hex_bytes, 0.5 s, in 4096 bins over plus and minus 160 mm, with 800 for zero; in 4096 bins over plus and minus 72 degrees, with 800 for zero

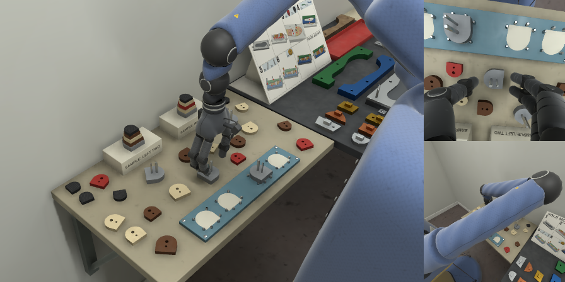R 12 895 1024, 0 100 -1, -63 -1 -78, 65, tips 0 -44 177, 15 43 178, -15 43 178. Base. Camera 967, 1 63 78, 100 -1 0

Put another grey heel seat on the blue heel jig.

7F17FD9FD80080080092A800800800800800800800800800800800800
